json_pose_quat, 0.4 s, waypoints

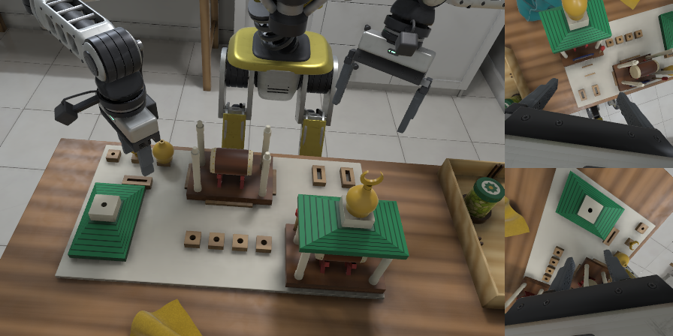R 460 -268 169, 0 0 -100, -74 -67 0, 55. L 395 129 258, 30 -17 -94, -50 -87 0, 110. Base. Camera 925 -79 701, -65 2 -76, -4 100 6
{"right": {"position": [0.460, -0.268, 0.169], "rotation": [0.000, -0.915, 0.403, 0.002], "gripper": 0.055}, "left": {"position": [0.395, 0.129, 0.258], "rotation": [0.047, 0.951, -0.255, 0.169], "gripper": 0.110}, "base": [0.000, 0.000, 0.000]}

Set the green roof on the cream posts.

{"right": {"position": [0.477, -0.300, 0.155], "rotation": [-0.001, -0.833, 0.553, 0.000], "gripper": 0.059}, "left": {"position": [0.395, 0.129, 0.257]}}
